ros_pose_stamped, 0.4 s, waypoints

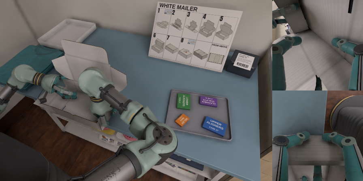R 454 -120 890, 0 0 -100, -88 48 0, 41, tips 0 -28 146, 17 10 145, -32 19 146. L 521 87 911, 27 -86 -43, -28 36 -89, 76, tips 0 43 146, 41 -24 147, -41 -24 147. Base. Camera 169 -425 1511, 58 30 -76, 40 -91 -6
right_pose: {position: {x: 0.4545, y: -0.1201, z: 0.8903}, orientation: {x: -0.511, y: 0.859, z: -0.001, w: 0.001}}
right_gripper: {position: 0.0408}
right_thumb: {thumb_x: 0.0000, thumb_y: -0.0285, thumb_z: 0.1457}
right_index: {index_x: 0.0173, index_y: 0.0099, index_z: 0.1446}
right_middle: {middle_x: -0.0319, middle_y: 0.0186, middle_z: 0.1461}
left_pose: {position: {x: 0.5214, y: 0.0871, z: 0.9114}, orientation: {x: -0.193, y: 0.823, z: -0.533, w: 0.036}}
left_gripper: {position: 0.0759}
left_thumb: {thumb_x: 0.0000, thumb_y: 0.0431, thumb_z: 0.1455}
left_index: {index_x: 0.0414, index_y: -0.0236, index_z: 0.1469}
left_middle: {middle_x: -0.0408, middle_y: -0.0236, middle_z: 0.1466}
base: {forward: 0.0000, left: 0.0000, turn_left: 0.000}

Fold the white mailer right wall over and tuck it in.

right_pose: {position: {x: 0.4556, y: -0.1204, z: 0.8898}, orientation: {x: -0.512, y: 0.859, z: 0.003, w: 0.000}}
right_gripper: {position: 0.0234}
right_thumb: {thumb_x: 0.0000, thumb_y: -0.0220, thumb_z: 0.1442}
right_index: {index_x: 0.0100, index_y: 0.0059, index_z: 0.1424}
right_middle: {middle_x: -0.0208, middle_y: 0.0124, middle_z: 0.1436}
left_pose: {position: {x: 0.5222, y: 0.0859, z: 0.8965}, orientation: {x: -0.192, y: 0.828, z: -0.525, w: 0.038}}
left_gripper: {position: 0.1012}
left_thumb: {thumb_x: 0.0000, thumb_y: 0.0845, thumb_z: 0.1411}
left_index: {index_x: 0.0417, index_y: -0.0240, index_z: 0.1464}
left_middle: {middle_x: -0.0372, middle_y: -0.0247, middle_z: 0.1466}
base: {forward: 0.0002, left: -0.0003, turn_left: 0.000}
